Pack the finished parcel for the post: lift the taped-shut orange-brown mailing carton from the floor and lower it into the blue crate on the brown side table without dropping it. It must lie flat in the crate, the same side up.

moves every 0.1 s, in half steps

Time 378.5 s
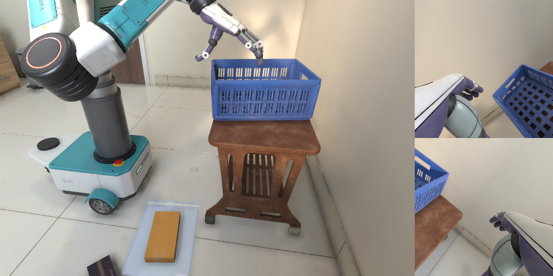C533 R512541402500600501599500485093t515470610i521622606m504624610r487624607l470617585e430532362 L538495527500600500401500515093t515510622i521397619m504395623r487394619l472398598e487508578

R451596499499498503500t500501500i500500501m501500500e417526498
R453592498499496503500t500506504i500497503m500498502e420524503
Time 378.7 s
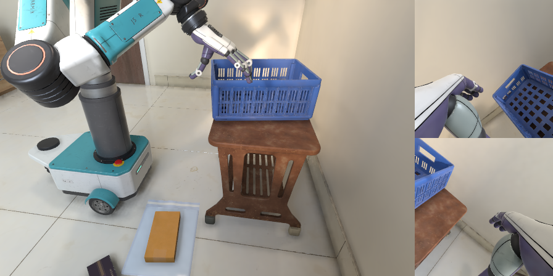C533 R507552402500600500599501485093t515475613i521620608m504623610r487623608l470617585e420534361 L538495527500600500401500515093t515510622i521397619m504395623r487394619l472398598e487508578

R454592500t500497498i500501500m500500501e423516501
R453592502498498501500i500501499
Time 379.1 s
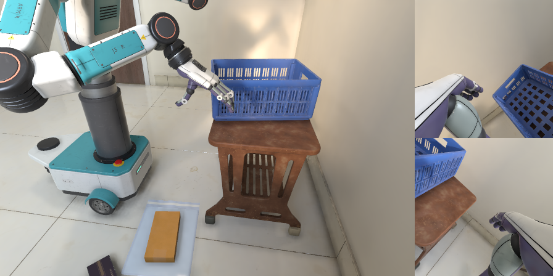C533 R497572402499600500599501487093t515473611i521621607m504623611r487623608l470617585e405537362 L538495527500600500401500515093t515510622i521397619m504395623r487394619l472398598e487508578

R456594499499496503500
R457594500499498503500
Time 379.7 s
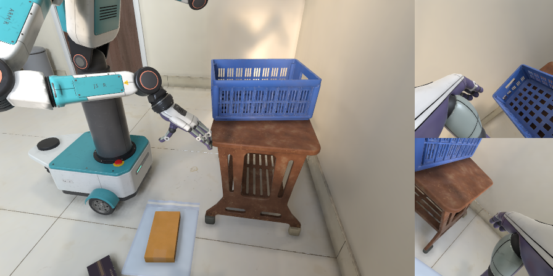C533 R482603402497600498600503491093t515472611i521622607m504623611r487623608l470617585e388540366 L538495527500600500401500515093t515510622i521397619m504395623r487394619l472398598e487508578

R454594507
R452596508498498501500e471520529
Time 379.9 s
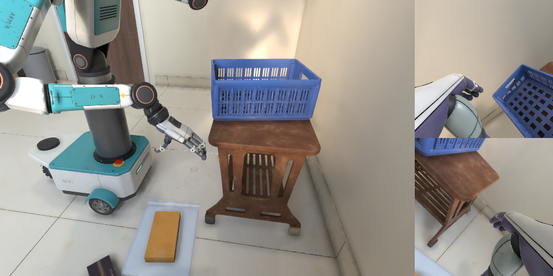C533 R477613403496600497600504493093t515472611i521622607m504623611r487623608l470617585e385543370 L538495527500600500401500515093t515510622i521397619m504395623r487394619l472398598e487508578

R454598507498496501500
R456598506498496501500
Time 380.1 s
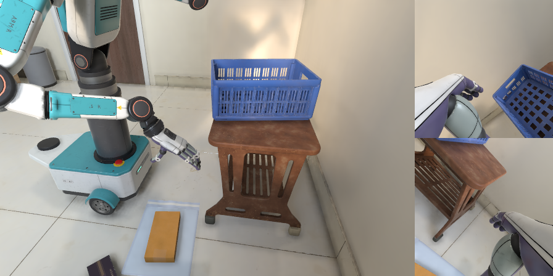C533 R472624403495600496600505494093t515472611i521622607m504623611r487623608l470617585e382545373 L538495527500600500401500516093t515510622i521397619m504395623r487394619l472398598e487508578

R454596507498498501500
R458594509498498501500
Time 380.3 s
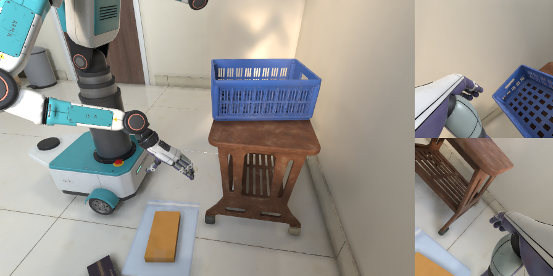C533 R467635404495600496600505495093t515472611i521622607m504623611r487623608l470617585e379548378 L538494527500600500401500516093t515510622i521397619m504395623r487394619l472398598e487508578

R461594510498496501500
R461592510498496501500
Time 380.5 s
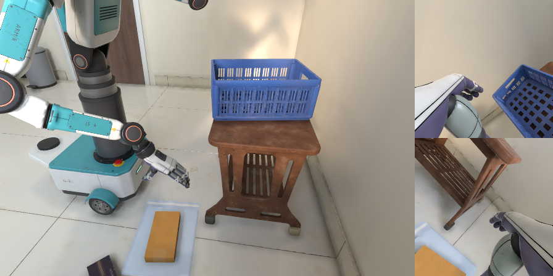C533 R462645405494600495600506496093t515472611i521622607m504623611r487623608l470617585e378551383 L538495527500600500401500516093t515510622i521397619m504395623r487394619l472398598e487508578

R462588511
R465580512500498500500
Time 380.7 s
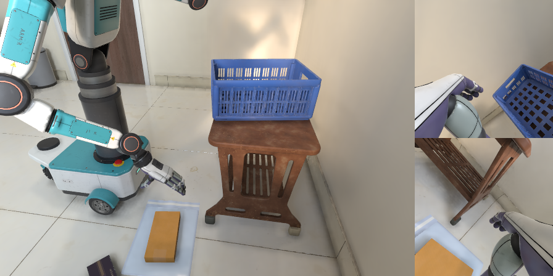C533 R458655406494600495600506497093t515472611i521622607m504623611r487623608l470617585e378555389 L538495528500600500401500515093t515510622i521397619m504395623r487394619l472398598e487508578

R471566510
R479548505
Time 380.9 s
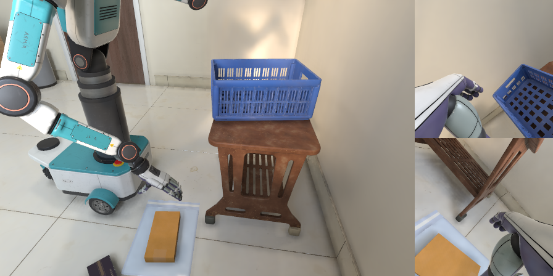C533 R455663408494600495600506498093t515472611i521622607m504623611r487623608l470617585e378558394 L538495527500600500401500515093t515510622i521397619m504395623r487394619l472398598e487508578

R489524502498500501500 L499498498
R497506499
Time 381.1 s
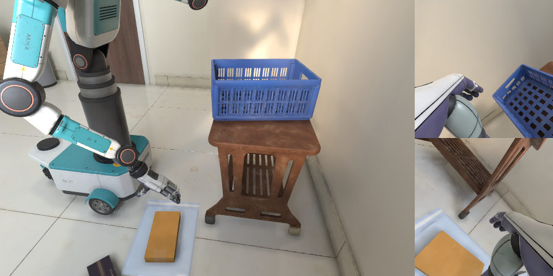C533 R453666408493600495600507498093t515472611i521622607m504623611r487623608l470617585e378559396 L538495527500600500401500515093t515510622i521397619m504395623r487394619l472398598e487508578

R500500500
hold
L498500501
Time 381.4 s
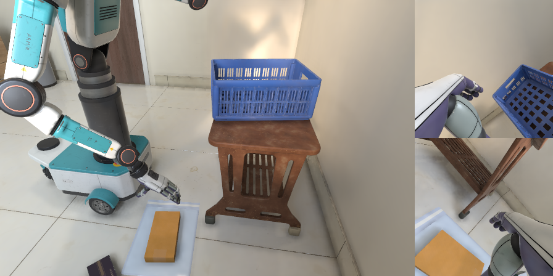C533 R453667408493600494600507498093t515472611i521622607m504623611r487623608l470617585e378559396 L538495527500600500401500516093t515510622i521397619m504395623r487394619l472398598e487508578

R500508500e499508503 L500510500e501510502
R498522501e497522509 L503524501e504522502
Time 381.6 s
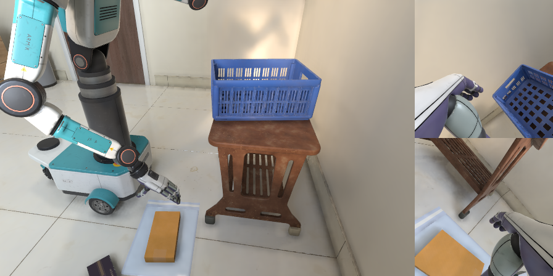C533 R453667408493600494600507498093t515472611i521622607m504623611r487623608l470617585e378560397 L538495527500600500401500515093t515510622i521397619m504395623r487394619l472398598e487509578

R497536502501500502500e494536516 L503540501501500502500e508536504
R496546501e497544521 L500548500e506542508
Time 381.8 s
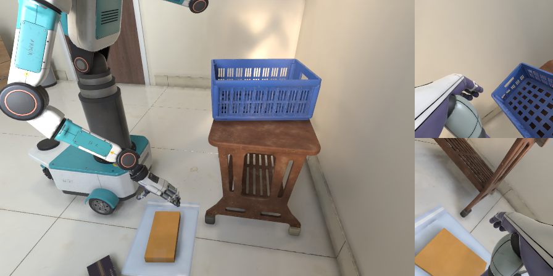C533 R453671408492600495600508498093t515472611i521622607m504623611r487623608l470617585e378564399 L538500527499600500401499515093t515510622i521397619m504395623r487394619l472398598e487513579

R498552501e501546523 L500554500e502544513
R500546500e501544516 L501546502e503540512
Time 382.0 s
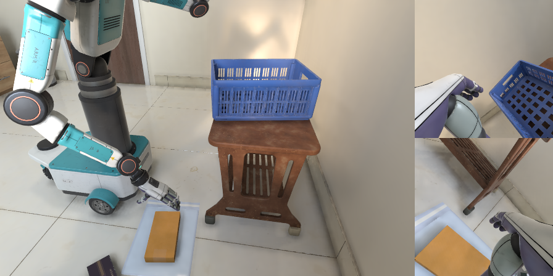C533 R453677408492600495600508498093t515472611i521622607m504623611r487623608l470617585e378569401 L538506527499600500401499515093t515510622i521397619m504395623r487394619l472398598e488518580

R500540500e499540510 L500540500e508538509
R499540498e499540510 L500538500e508536509
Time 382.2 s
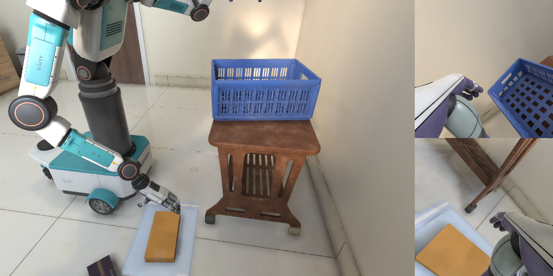C533 R453681408492600495600508498093t515472611i521622607m504623611r487623608l470617585e378573402 L539510527499600500401499515093t515510622i521397619m504395623r487394619l472398598e488522581

R500540500e499540510 L500540500e508538509
R500540500e499540510 L499540498e510538508
